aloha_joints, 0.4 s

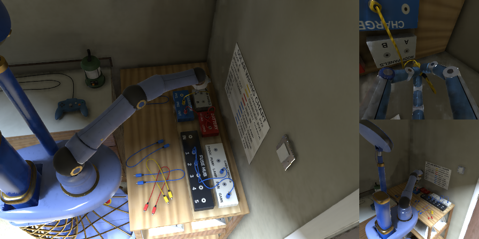R joints -33 61 -6 49 36 45 -51, 660 447 936, 23 52 -82, 39 72 57, 5, tips 0 -6 140, 12 4 143, -12 3 143. Torso joints 530. Base. Camera 350 -536 2098, 12 55 -83, 99 -15 4
[-0.573, 1.067, -0.109, 0.861, 0.620, 0.790, -0.889, 0.03, 0.000, -0.006, 0.140, 0.012, 0.004, 0.143, -0.012, 0.003, 0.143, 0.530, 0.000, 0.000, 0.000]

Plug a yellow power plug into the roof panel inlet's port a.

[-0.543, 1.196, -0.051, 0.829, 0.736, 0.635, -1.079, 0.00, 0.000, -0.005, 0.140, -0.009, 0.000, 0.131, 0.009, 0.000, 0.131, 0.530, 0.000, 0.000, 0.000]
